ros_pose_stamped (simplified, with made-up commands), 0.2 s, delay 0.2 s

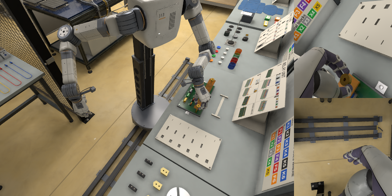R 62 -582 102, -66 24 -71, 67 -24 -71, 96, tips 15 -12 123, 21 106 124, 4 106 125, -13 107 122, -28 104 102. L 496 -15 87, 0 1 -100, -99 12 0, 21, tips 16 -28 124, 24 -63 125, 6 -64 125, -10 -40 66, -21 -39 59. Base. Camera 786 -628 910, -51 37 -78, 60 80 -2
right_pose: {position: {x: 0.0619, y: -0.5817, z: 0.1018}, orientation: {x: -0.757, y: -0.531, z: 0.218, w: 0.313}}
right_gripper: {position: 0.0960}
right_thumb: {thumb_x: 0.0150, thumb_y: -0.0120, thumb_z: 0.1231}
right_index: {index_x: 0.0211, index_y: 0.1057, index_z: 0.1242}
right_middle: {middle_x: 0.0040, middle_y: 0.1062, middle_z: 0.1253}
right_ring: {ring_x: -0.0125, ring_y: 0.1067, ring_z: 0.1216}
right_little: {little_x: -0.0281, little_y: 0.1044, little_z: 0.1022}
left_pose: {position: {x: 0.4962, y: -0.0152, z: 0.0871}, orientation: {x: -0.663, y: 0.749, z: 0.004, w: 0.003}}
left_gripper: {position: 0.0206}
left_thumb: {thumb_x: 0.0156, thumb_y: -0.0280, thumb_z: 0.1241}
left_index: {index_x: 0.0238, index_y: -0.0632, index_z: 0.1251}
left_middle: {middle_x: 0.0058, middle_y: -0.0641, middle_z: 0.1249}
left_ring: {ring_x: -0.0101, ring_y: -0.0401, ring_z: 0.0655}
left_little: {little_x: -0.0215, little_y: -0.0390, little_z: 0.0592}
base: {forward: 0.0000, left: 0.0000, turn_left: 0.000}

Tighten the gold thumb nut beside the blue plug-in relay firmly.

right_pose: {position: {x: 0.0620, y: -0.5822, z: 0.1015}, orientation: {x: -0.757, y: -0.531, z: 0.218, w: 0.313}}
right_thumb: {thumb_x: 0.0149, thumb_y: -0.0119, thumb_z: 0.1231}
left_pose: {position: {x: 0.4961, y: -0.0155, z: 0.0872}, orientation: {x: -0.259, y: 0.966, z: 0.001, w: 0.000}}
left_gripper: {position: 0.0032}
left_thumb: {thumb_x: 0.0164, thumb_y: -0.0439, thumb_z: 0.1193}
left_index: {index_x: 0.0226, index_y: -0.0548, index_z: 0.1226}
left_middle: {middle_x: 0.0058, middle_y: -0.0565, middle_z: 0.1215}
left_ring: {ring_x: -0.0100, ring_y: -0.0400, ring_z: 0.0604}
left_little: {little_x: -0.0205, little_y: -0.0400, little_z: 0.0556}
base: {forward: 0.0000, left: -0.0001, turn_left: 0.000}
